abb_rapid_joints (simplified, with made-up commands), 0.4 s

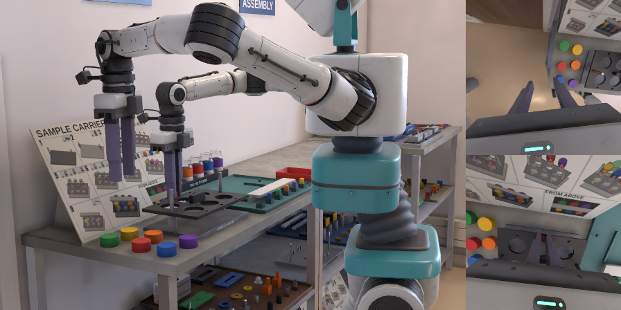R joints 93 14 -97 77 94 -85 77, 513 -45 75, 0 0 -100, -26 -97 0, 12. L joints 127 46 -123 90 115 -86 36, 494 290 197, 0 0 -100, 0 -100 0, 53. Torso joints 358. Base. Camera -61 1422 446, 27 -95 -17, -96 -27 -2
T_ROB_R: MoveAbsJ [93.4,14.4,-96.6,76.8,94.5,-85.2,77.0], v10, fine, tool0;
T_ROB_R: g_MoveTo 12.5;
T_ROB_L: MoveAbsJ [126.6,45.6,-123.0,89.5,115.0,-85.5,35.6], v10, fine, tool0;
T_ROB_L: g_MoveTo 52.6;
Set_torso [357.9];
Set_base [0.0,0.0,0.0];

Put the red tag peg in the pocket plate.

T_ROB_R: g_MoveTo 29.5;
